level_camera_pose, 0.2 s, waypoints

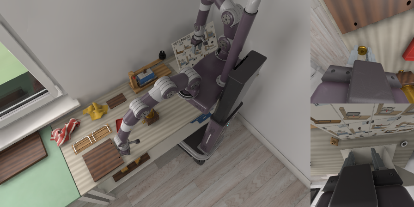R 234 1113 1109, 0 100 0, 79 0 62, 52. L -280 1301 388, 0 100 1, -8 -1 100, 27. Base. Camera 1345, -6 86 50, 100 7 0
R558778527500600500579500562052 L430825347500600501492499600027 B500500500

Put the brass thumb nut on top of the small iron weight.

R559778527 L431823350499600500489500599016
